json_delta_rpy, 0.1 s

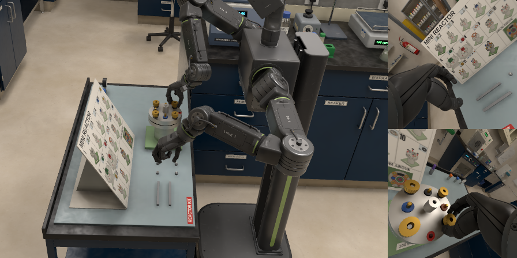R 377 -36 168, 0 0 -100, 75 -67 0, 27, tips 14 19 104, 20 58 106, 5 60 105, -9 36 47, -19 35 43. L 408 371 206, 0 0 -100, -100 0 0, 33, tips 12 -17 104, 20 -62 106, 5 -62 105, -8 -34 55, -18 -33 50. Base. Camera 452 1534 1146, -8 -82 -57, -100 4 8

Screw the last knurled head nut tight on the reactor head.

{"right": {"position": {"x": -0.2, "y": 0.6, "z": 0.0}, "rotation": {"roll": 0.0, "pitch": 0.0, "yaw": 11.1}, "grip": 0.39, "ring": {"ring_x": 0.0, "ring_y": -0.5, "ring_z": 1.6}, "little": {"little_x": 0.5, "little_y": -0.7, "little_z": 1.3}}}
